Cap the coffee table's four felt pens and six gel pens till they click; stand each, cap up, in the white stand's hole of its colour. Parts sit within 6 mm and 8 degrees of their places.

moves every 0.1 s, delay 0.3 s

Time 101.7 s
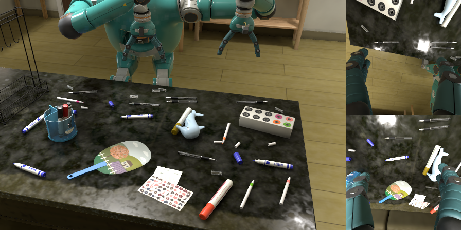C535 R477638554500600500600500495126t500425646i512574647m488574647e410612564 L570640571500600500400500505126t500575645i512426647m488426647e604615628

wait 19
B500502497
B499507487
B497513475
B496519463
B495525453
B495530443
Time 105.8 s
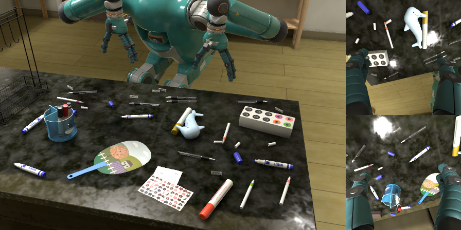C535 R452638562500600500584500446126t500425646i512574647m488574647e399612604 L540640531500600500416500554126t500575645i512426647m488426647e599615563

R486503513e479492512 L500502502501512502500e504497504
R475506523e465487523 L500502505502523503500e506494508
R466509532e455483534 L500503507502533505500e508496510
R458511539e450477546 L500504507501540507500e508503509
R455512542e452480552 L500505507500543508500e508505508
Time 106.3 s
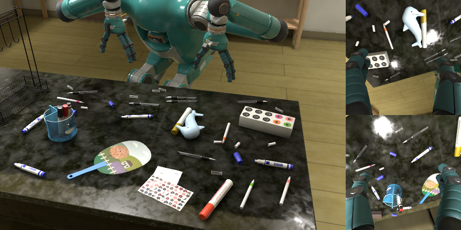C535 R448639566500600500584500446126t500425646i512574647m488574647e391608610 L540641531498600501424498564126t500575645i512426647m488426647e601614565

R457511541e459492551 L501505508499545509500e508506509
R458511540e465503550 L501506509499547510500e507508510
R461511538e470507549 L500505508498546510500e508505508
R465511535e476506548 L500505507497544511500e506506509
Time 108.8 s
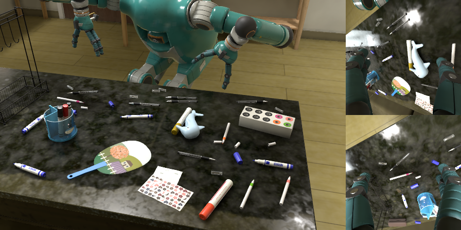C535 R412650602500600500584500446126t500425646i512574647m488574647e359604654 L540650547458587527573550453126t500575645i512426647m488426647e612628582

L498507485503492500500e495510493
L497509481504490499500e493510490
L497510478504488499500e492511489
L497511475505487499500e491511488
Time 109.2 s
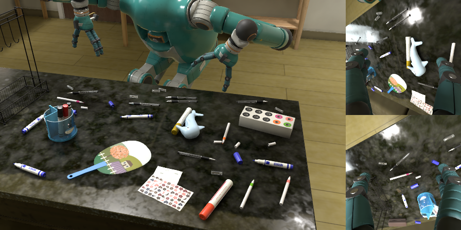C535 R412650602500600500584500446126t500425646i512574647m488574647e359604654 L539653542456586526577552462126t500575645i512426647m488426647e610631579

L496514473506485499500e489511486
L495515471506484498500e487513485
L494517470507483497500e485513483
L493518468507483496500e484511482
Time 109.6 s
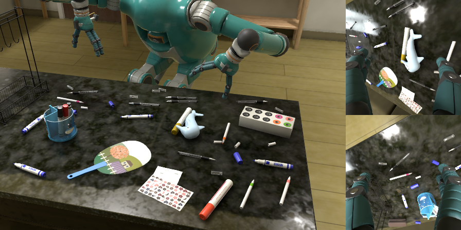C535 R412650602500600500584500446126t500425646i512574647m488574647e359604654 L538657532452584524583552481126t500575645i512426647m488426647e606635574

L492519467508482495500e482510481
L492520467508481494500e481508480
L492520467508481493500e480507480
L492520467507481492500e479506480
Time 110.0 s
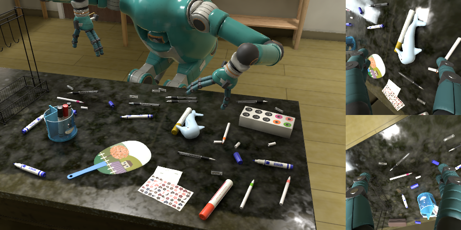C535 R412650602500600500584500446126t500425646i512574647m488574647e359604654 L535665518451585522587548509126t500575645i512426647m488426647e599640566

L492518467507481492500e478503480
L493517468507480491500e478501481
L494516469506480490500e477498480
L496514469505480489500
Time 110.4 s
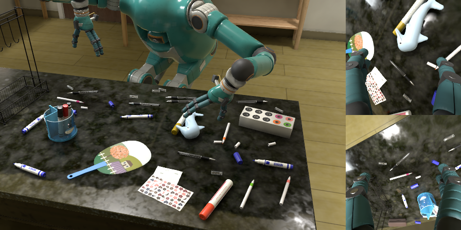C535 R412650602500600500584500446126t500425646i512574647m488574647e359604654 L531674504455587519585535539126t500575645i512426647m488426647e590642557

L498511470504480488500
L500508471503480488500
L502505473502481488500e480490485
L504502475501481489500e482488486
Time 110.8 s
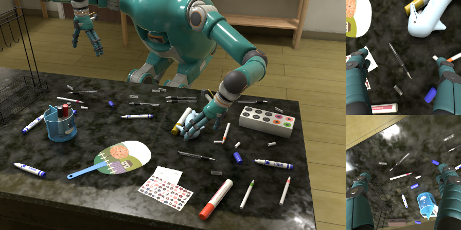C535 R412650602500600500584500446126t500425646i512574647m488574647e359604654 L530680490465592515574517565126t500575645i512426647m488426647e579641549

L507499475500481489500e483486488
L508497477500482489500e483486489
L509494479499483489500e485486490
L510493482498485490500e488487492
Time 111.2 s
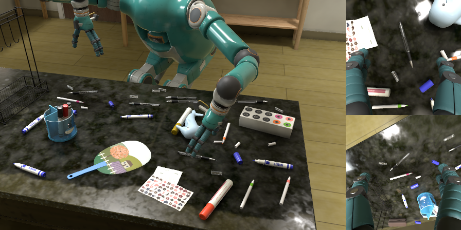C535 R412650602500600500584500446126t500425646i512574647m488574647e359603654 L531681479477597510554504584126t500575645i512426647m488426647e570636542

L511491484498486491500e489487494
L511491486498487493500e490489494
L510492488498488494500e492490495
L509493490498490494500e494491497
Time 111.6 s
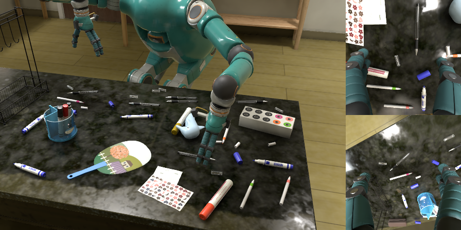C535 R412650602500600500584500446126t500425646i512574647m488574647e359604654 L536678471490599505533499594126t500575645i512426647m488426647e564630539

L508493492498492495500
L506494494498495497500
L503496496499497498500
hold
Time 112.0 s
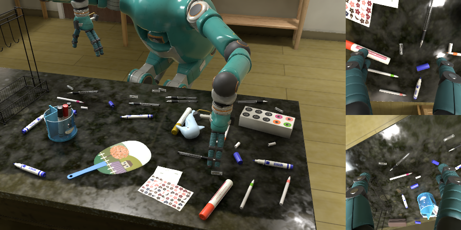C535 R412650602500600500584500446126t500425646i512574647m488574647e359604654 L541675466498600501518499598126t500575645i512426647m488426647e561626537

L500500500500499500500
hold
hold
hold
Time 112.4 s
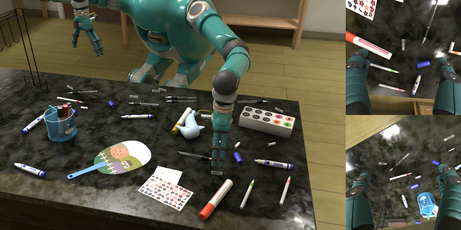C535 R412650602500600500584500446126t500425646i512574647m488574647e359604654 L541674465500600500514500599126t500575645i512426647m488426647e560625537

R499503499500494500500t500507500i500493500m500493500 L501507500
R497508498500486500500t500512500i500488500m500488500 L501514500t500496500i500504500m500504500
R494515497500474500500t500511500i500489500m500489500 L501521499t500488500i500512500m500512500
R492520497500464500500t500509499i500490499m500490499 L501523499500499500500t500488500i500512500m500512500
R491524497500457500500t500507500i500489500m500489500 L501521499t500490500i500511500m500511500
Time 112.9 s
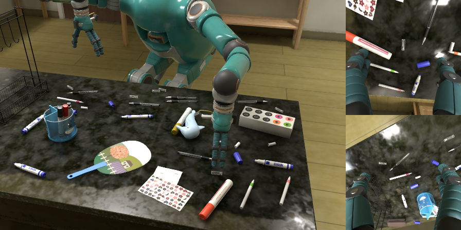C535 R411651602500600500587500451123t500429646i512569647m488569647e359605654 L542676465500600500514500599126t500575645i512426647m488426647e561627537

R491526496500452500500t500506500i500489500m500489500 L501517499t500493500i500511500m500511500
R491527495500451500500t500506500i500488500m500488500e499512502 L500510499t500494500i500511500m500511500
R491526495500451500500t500507499i500489497m500489497 Lt500495500i500511500m500511500
R490525496499453500500t500507500i500489493m500489493 Lt500494499i500511498m500511498
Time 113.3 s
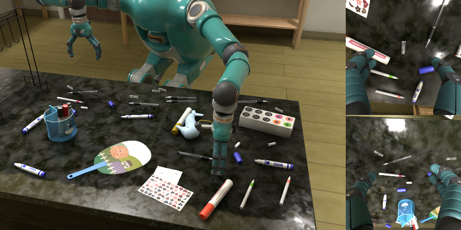C535 R408660600500600500600500504097t500441646i512555647m488555647e358612655 L542685465500600500513500599104t500561646i512440647m488440647e560631537

R491525496499455500500t500508500i500487487m500487487 Lt500493499i500511494m500511494
R491526495500453500500t500509498i500488487m500488487 Lt500492500i500512489m500512489
R491526495500452500500t500509494i500489491m500489491e500509501 Lt500491499i500513486m500513486
R490525495500454500500t500509491i500490496m500490496e499507503 Lt500491495i500511489m500511489
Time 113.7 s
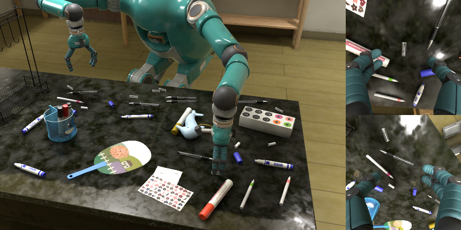C535 R404671598500600500573500568074t500449646i512540642m488540642e357617657 L542687465500600500513500599083t500554646i512454646m488454646e560631537

R491522496499459500500t500510487i500491498m500491498e500507502 Lt500491492i500510494m500510494
R494517497499469500500t500511489i500492499m500492499 Lt500491488i500510498m500510498
R496511499500480501500t500509493 L500500500t500488489i500512500m500512500
R499505500500490500500t500507497i500495500m500495500 Lt500490492i500505500m500505500
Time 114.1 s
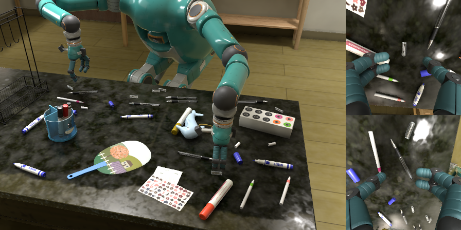C535 R400682596500600501514499599048t500461639i512526631m488526631e357621658 L542687465500600500513500599056t500543643i512470631m488470631e560631537

Rt500506499i500496500m500496500 Lt500492496i500505500m500505500
Rt500505500 Lt500494499
Rt500507500 Lt500495500
Lt500493500
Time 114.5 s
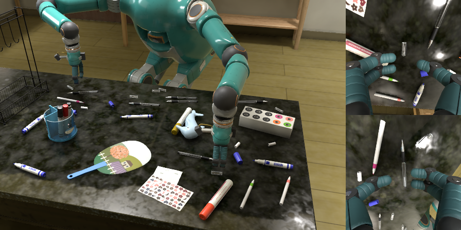C535 R398686596500600500488500599030t500472629i512519630m488519630e357622658 L542687465500600500513500599033t500530630i512480631m488480631e560631537

Rt500505500 Lt500494500
Rt500501500i500499500m500499500 Lt500495500
Ri500500501m500500501 Lt500499499i500502499m500502499
Rt500502499i500498499m500498499 L500504500t500499500i500501500m500501500
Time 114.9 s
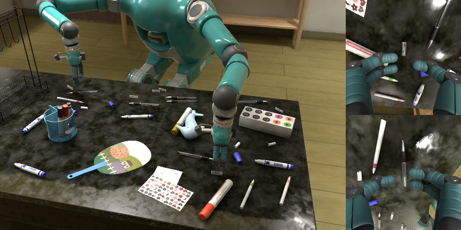C535 R398686596500600500488500599021t500479629i512517630m488517630e357622658 L542687465500600500513500599023t500523630i512483631m488483631e560631537

Rt500502500i500501500m500501500 L500508500t500499499
Ri500501500m500501500 L500507500t500499500
L499503500t500499500
hold
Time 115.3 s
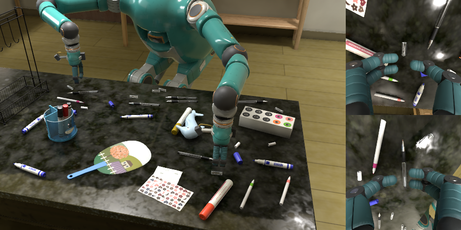C535 R398686596500600500488500599018t500481629i512516630m488516630e357622658 L542688465500600500513500599019t500520629i512484630m488484630e560632537

Lt500499500
hold
hold
L500501500
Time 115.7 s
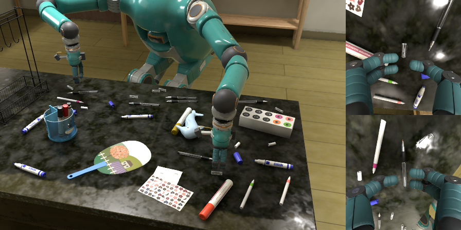C535 R398686596500600500488500599018t500482629i512517631m488517631e357622658 L542689465500600500513500599018t500518629i512483631m488483631e559632537

R499504500 L500509500
R499509500 L500519501
R499517500 L500525501500499499500
R500523501500500501500 L501525500
R500527501 L500521499
R500528501 L500517499
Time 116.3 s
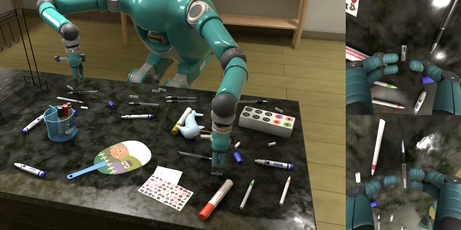C535 R398690596500600500488500599018t500482629i512517631m488517631e357624658 L542696465500600500513500599018t500518629i512483631m488483631e559635538

R499524502 L500511500
R499517501 L500507501t500498500i500502500m500502500
R499510500 L500504500t500495500i500505500m500505500
R499506500t500502500i500498500m500498500 L499503500
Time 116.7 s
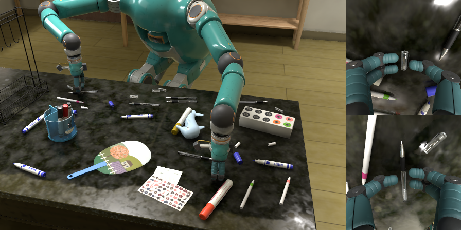C535 R398701596499600501488499599018t500482629i512517631m488517631e358630658 L542703465501600500513500599018t500518629i512483631m488483631e556638538

R499504500t500505500i500495500m500495500 Lt500496500i500505500m500505500
Lt500501500i500500499m500501500
R500505500i500495501m500496501 Lt500499499i500501499m500501499
Rt500503501i500496501m500496501 Lt500497498i500502498m500502498
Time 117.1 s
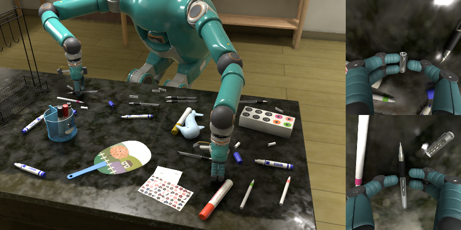C535 R398704596499600500488500599015t500484629i512516630m488516630e358631658 L542704465500600500512500599011t500515629i512487631m488487631e556639538

Ri500496501m500496501
Rt500503501i500496501m500496501 Li500503499m500503499
Rt500500499i500499499m500499499
Rt500506496i500495497m500495497
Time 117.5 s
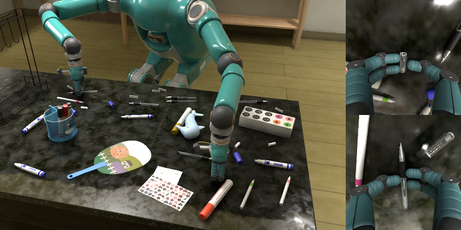C535 R398704596499600500488500599007t500487629i512511630m488512630e358631658 L542704465501600500513500599011t500515628i512487629m488487630e556639538

Rt500512491i500490494m500490494
R500502500t500514491i500488494m500489494 L500500500
R500498500m500489495 L500497501
R500491500m500489495 L499489501
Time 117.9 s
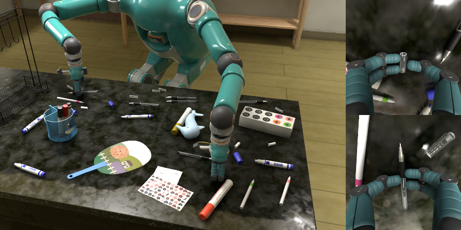C535 R398704596499600500488500599004t500489627i512510629m488510629e358631658 L542704465501600500513500599010t500515628i512487629m488487630e556639538

R500482499t500514492i500488494m500488494 L499480501
R502474497499506498500 L494475507501499501500e513487502
R505470494497513496500 L490475514502497502500
R508471490496523494500e498487502 L481478526504494503500
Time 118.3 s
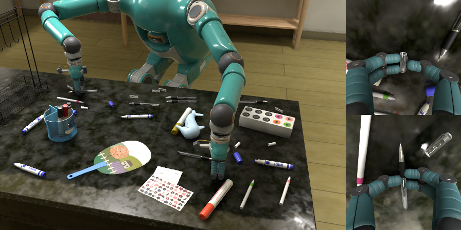C535 R398700596499600500488500599003t500489628i512509629m488510629e358629658 L541699465501600500513500599010t500515629i512487630m488487630e558637538

R512474486495532491500e499490501 L471482536505492505500
R516477483495538488500e499495502 L465486544507491506500
R518479482496543485500e500498501 L463486549508490506500
R519480480497545483500 L462486550508489506500
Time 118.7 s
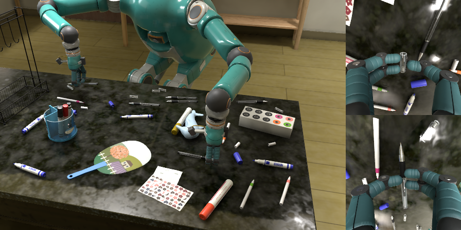C535 R401688592507600493521505598003t500490628i512510630m488510629e357624659 L533690475496600504505496600010t500515629i512487630m488488630e568633541

R518479479498546481500 L462485550509489506500
R518479480500543480500 L462486550509489506500
R517479480502541479500 L462487550509489506500
R517479479503540477500e501500497 L463488548510490505500
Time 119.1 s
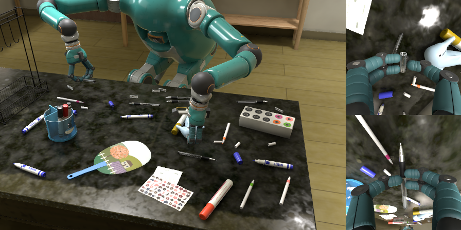C535 R409679583522595478576497565003t500490628i512510630m488510629e357624659 L517684497487598513491485598010t500515629i512487630m488488630e575632544

R518479478505540475500e501500496 L464488547510490505500
R518480479506539474500 L463488545509490505500
R517482481507537474500 L461489546510490505500
R516484483508534473500 L459487547510490504500
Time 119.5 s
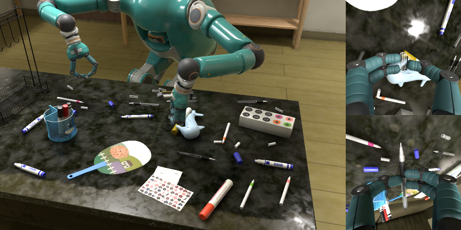C535 R417670573535587465594466510003t500490628i512510630m488510629e358625657 L502678518478595523477472593010t500515629i512487630m488488630e577633545

R516484485508531473500i500487492m500488493 L460486548510490504500
R515487491507524479500 L460486549511490504500
R514491498505515486500 L460487549511491503500
R512495503503508492500 L460487549511491503500
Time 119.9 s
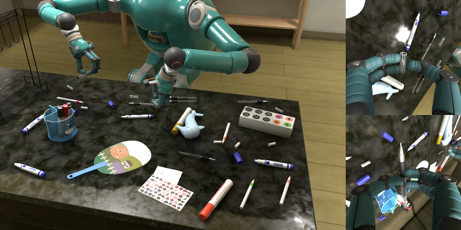C535 R425662566547575453566435461003t500490628i512509630m488510629e358627656 L485673539468589531466458584010t500515629i512487630m488488630e572638544

R508499505e499497502 L462487548512491503500
R504500504 L463487548512491503500
L462487548511491502500
L463488544511492502500
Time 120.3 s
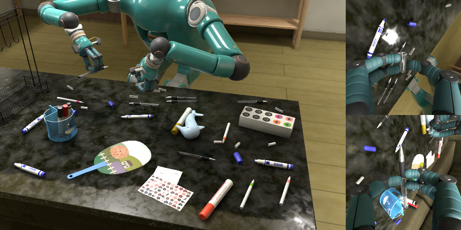C535 R430659566549571450550430449003t500490628i512509630m488510629e358628656 L468667560460582541457444571010t500515629i512487630m488488630e561644541

L466489538510493502500
L471493527508495501500
L476495516506496501500
L483498505
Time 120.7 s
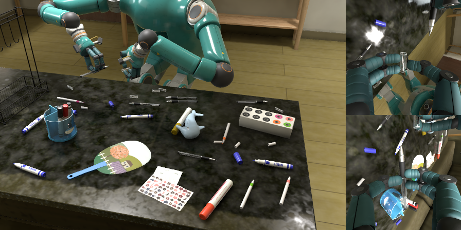C535 R430659566549571450550430449003t500490628i512509630m488510629e358627656 L452661580453574548451433556010t500515629i512487630m488488630e546650539

L490500498501499501500
L496500497
hold
hold
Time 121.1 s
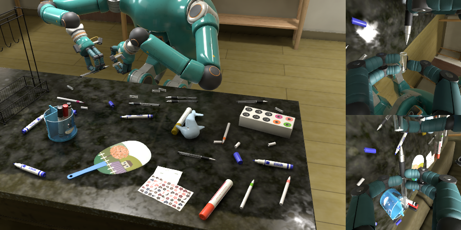C535 R430659566549571450550430449003t500490628i512509630m488510629e358627656 L444660584451571550450430550010t500515629i512487630m488488630e538652539

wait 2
R502502502
R503503503
R504503503
R504501504
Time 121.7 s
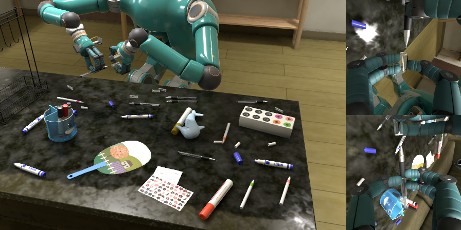C535 R430659567549571450550430449003t500490628i512509630m488510629e358627656 L444660583450571550450430550010t500515629i512487630m488488630e538652540

R505500504
R504500504
R504500504
R504500505
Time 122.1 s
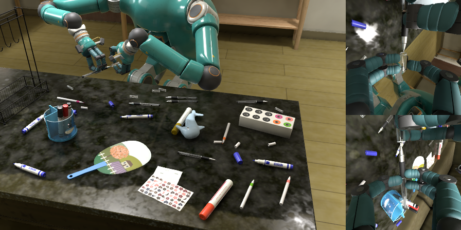C535 R432660568549571450550430449003t500490628i512509630m488510629e358628656 L444660583450571550450430550010t500515629i512487630m488488630e538652540

R504499504
R504499504
R505500504
R505501504
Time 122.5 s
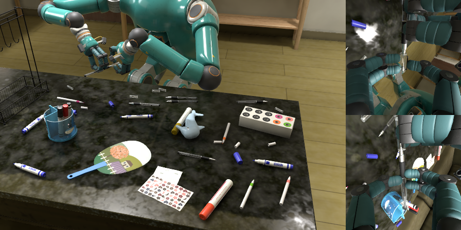C535 R434660570549571450550430449003t500490628i512509630m488510629e358628657 L444660583450571550450430550010t500515629i512487630m488488630e538652540

R504501504
R504500505
R504500505
R504500504
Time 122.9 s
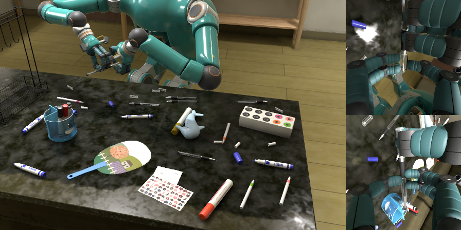C535 R436660572549571450550430449003t500490628i512509630m488510629e358628657 L444660583450571550450430550010t500515629i512487630m488488630e538652540

R505500504
R506500505
R503500502
R499500498
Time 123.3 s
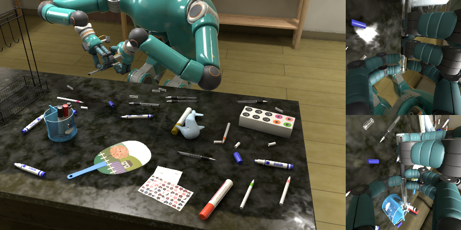C535 R437660573549571450550430449003t500490628i512509630m488510630e358628657 L444660583450571550450430550010t500515629i512488630m488488630e538652540

R497500496 L499501499
R496500496
R496500496
hold
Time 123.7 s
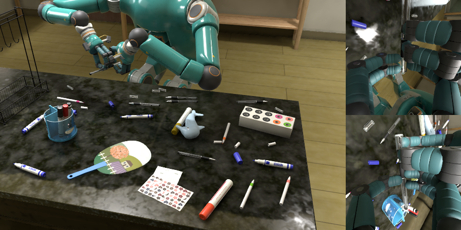C535 R437660573549571450550430449003t500490628i512509630m488510630e358628657 L444660583450571550450430550010t500514629i512488630m488488630e538652540

Li500501500
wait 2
Li500502500
Li500501500
Lt500499500m500501500
Lt500501500i500499500m500499500
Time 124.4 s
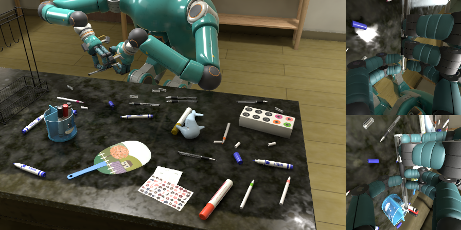C535 R436660572549571450550430450003t500490629i512509630m488510630e358628657 L444660583450571550450430550009t500514629i512488630m488488630e538652540

Lt500502500i500497500m500498500
Lt500504500i500496500m500496500
L500500501t500505500i500495500m500495500
hold
Lm500497500
Lt500501501
Lm500499501
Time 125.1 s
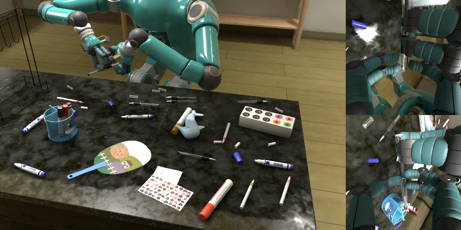C535 R436660572549571450550430450003t500490629i512509630m488510630e358628657 L444660583450571550450430550018t500518629i512483630m488484630e538652540

hold
L502497498i500499500
R499500501 L505494496
R494498503 L507493493496503500500
R488495507 L508496492491507500500t500504500i500496501m500496500
R478492514 L508506493483515499500t500512501i500488500m500487500
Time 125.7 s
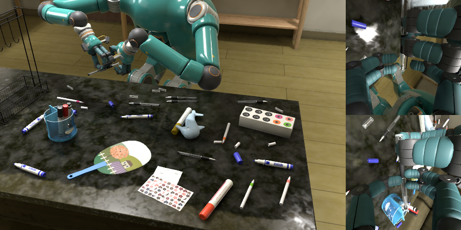C535 R436660572549571450550430449003t500490629i512509630m488510630e358628657 L444659583450571550450430550022t500520629i512482630m488481631e539651539

R469489521 L508516496475523498500t500516506i500480511m500480510
R464488523e493475547 L506522499471529497500t500517512i500480514m500480514
R466489522 L504525501471532496500t500514513i500486512
R474491517 L503527501473534494500
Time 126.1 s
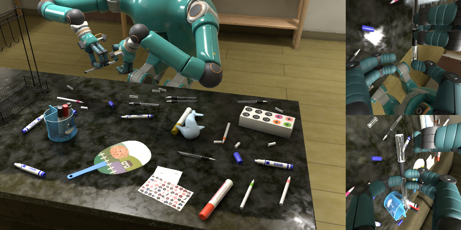C535 R429658577549571450550430449003t500490629i512509630m488510630e356623668 L448660579458580543459441570036t500527630i512475631m488474631e536646537

R484493510 L503528502475535491500
R492496505 L503527502478534489500e466486501
L502524501481531489500e470479499
L502517500487523492500e479478499
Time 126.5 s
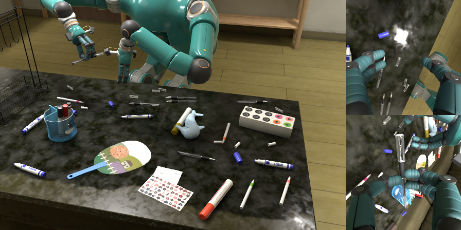C535 R417653585549571450550430450003t500490629i512509630m488510630e355615682 L450672579480596521499478598070t500544644i512457645m488457645e523643537

L501510500493514495500e487482499
L501504500497506498500e494489499
L500502500499502499500
L500500500
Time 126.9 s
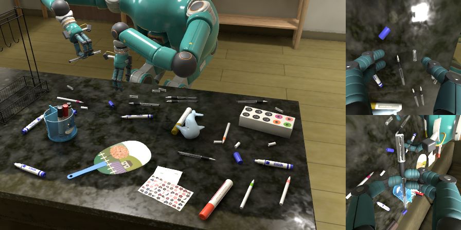C535 R415653586549571450550430450003t500490629i512509630m488510630e355614683 L452681579499600502537499593070t500544644i512457645m488457645e513634537

hold
hold
hold
B498501504
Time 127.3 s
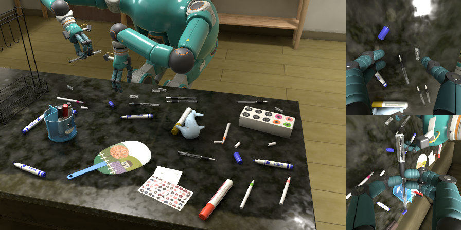C535 R415653586549571450550430449003t500490629i512509630m488510630e355615683 L452682579500600500540500592070t500544644i512457645m488457645e512633536

B492503516
B483506533
B474510550
B468512561
B465513567
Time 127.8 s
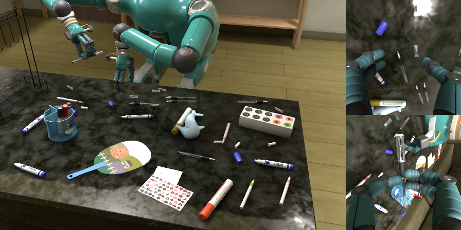C535 R422653584552571452552430452003t500490629i512509630m488510630e358615678 L459682579500600500535500594070t500544644i512457645m488457645e522633539

B466512566
B468511563
B473510553
B480508539
